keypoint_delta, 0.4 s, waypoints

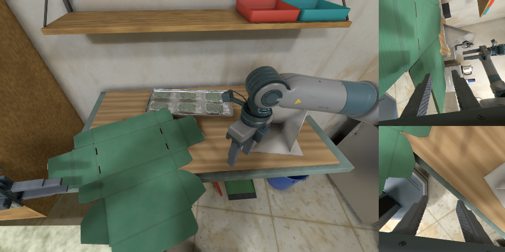R 160 458 305, 0 100 0, 79 0 61, 61. L -419 527 238, 96 16 24, 17 -99 -1, 42. Base. Head 0 46. Camera 1436, 0 72 69, 100 0 0

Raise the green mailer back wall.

R500500500 L498549451480470540502462532 B500500500
